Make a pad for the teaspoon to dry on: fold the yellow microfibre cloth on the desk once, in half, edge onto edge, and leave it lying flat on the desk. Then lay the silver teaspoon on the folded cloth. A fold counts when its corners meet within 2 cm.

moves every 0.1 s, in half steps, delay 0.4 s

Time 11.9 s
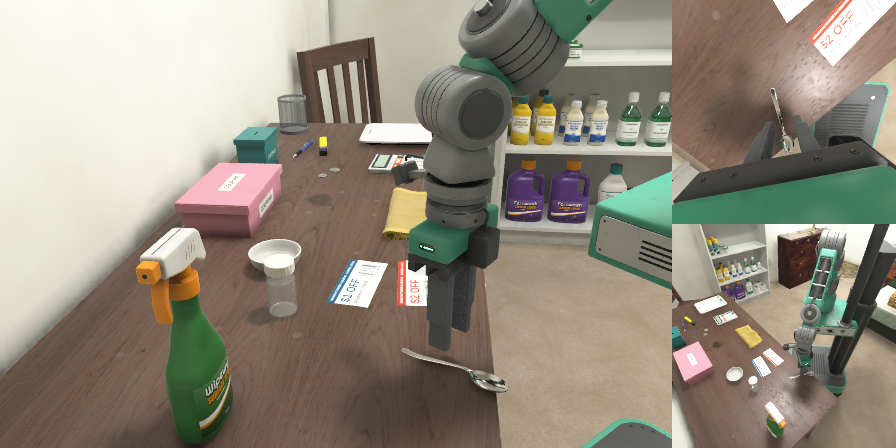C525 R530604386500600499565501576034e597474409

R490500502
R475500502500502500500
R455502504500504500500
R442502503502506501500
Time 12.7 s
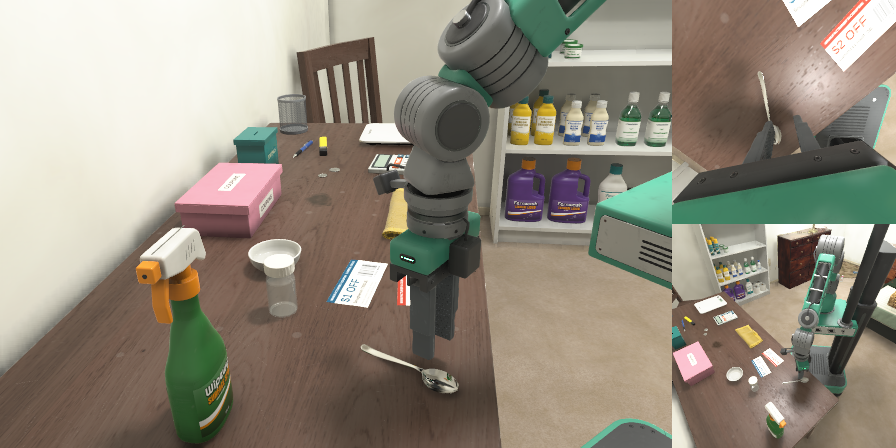C525 R524606386501600500565500576034e592478408

hold
hold
hold
R501506496500502500495
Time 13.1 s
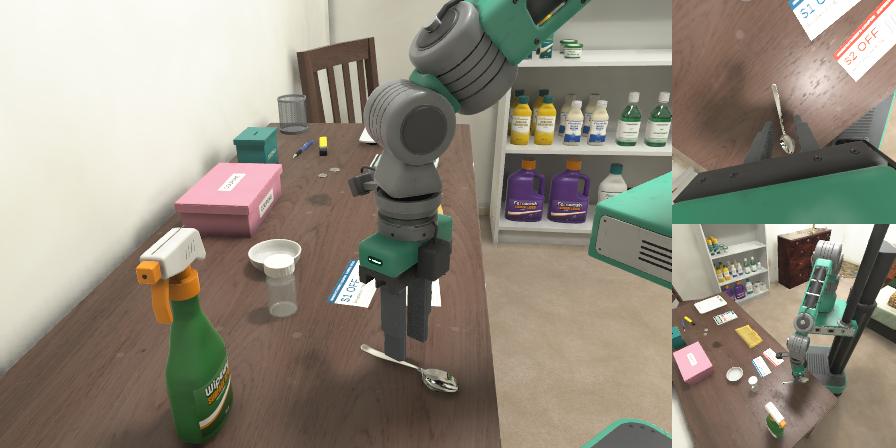C525 R517607386500600500567500575034e587481407

R501514493500504500500
R499526492500504500500
R500532494
R500530497500502500495
R500522500
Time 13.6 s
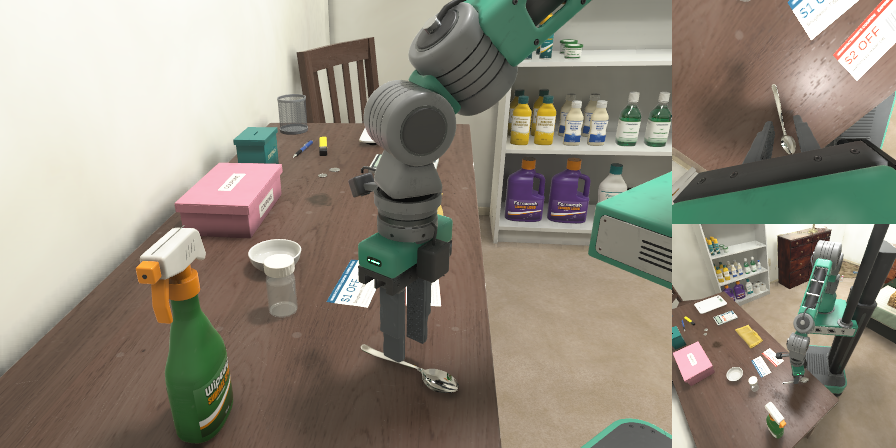C525 R517607385500600500568500574034e587482407

R500512500
hold
hold
R500500500500500500495
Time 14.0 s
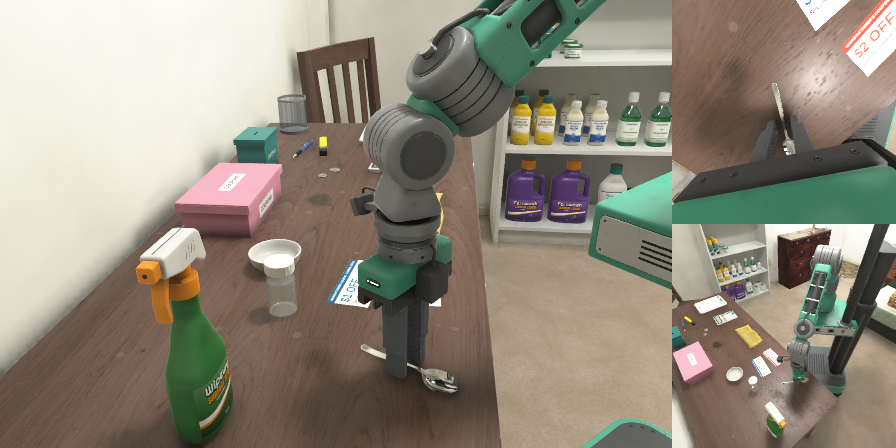C525 R517612384500600500569500572024e585485406

hold
R500500500500500500495
hold
R500500500500500500496
